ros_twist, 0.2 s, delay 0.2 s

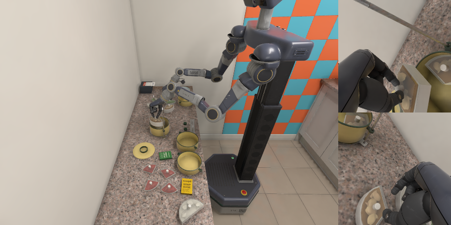R 543 -229 110, 0 0 -100, 87 50 0, 16, tips 15 25 124, 15 69 126, 7 43 74, -10 40 66, -21 39 60. L 617 57 153, 9 33 -94, -97 26 0, 1, tips 15 -36 124, 16 -59 125, 6 -45 62, -10 -43 56, -22 -42 51. Base. Camera 474 1012 872, 4 -81 -58, -100 -3 -3

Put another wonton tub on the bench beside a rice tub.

right_twist: {linear: {x: 0.000, y: 0.000, z: 0.000}, angular: {x: 0.00, y: 0.00, z: 0.00}}
right_gripper: {position: 0.016}
right_thumb: {thumb_x: 0.000, thumb_y: 0.000, thumb_z: 0.000}
right_index: {index_x: 0.000, index_y: 0.000, index_z: 0.000}
right_middle: {middle_x: 0.000, middle_y: 0.000, middle_z: 0.000}
right_ring: {ring_x: 0.000, ring_y: 0.000, ring_z: 0.000}
right_little: {little_x: 0.000, little_y: 0.000, little_z: 0.000}
left_twist: {linear: {x: -0.106, y: -0.058, z: 0.000}, angular: {x: 0.00, y: 0.00, z: 0.00}}
left_gripper: {position: 0.000}
left_thumb: {thumb_x: 0.000, thumb_y: 0.000, thumb_z: 0.000}
left_index: {index_x: 0.000, index_y: 0.000, index_z: 0.000}
left_middle: {middle_x: 0.000, middle_y: 0.000, middle_z: 0.000}
left_ring: {ring_x: 0.000, ring_y: 0.000, ring_z: 0.000}
left_little: {little_x: 0.000, little_y: 0.000, little_z: 0.000}
cmd_vel: {linear: {x: 0.000, y: 0.000}, angular: {z: 0.00}}
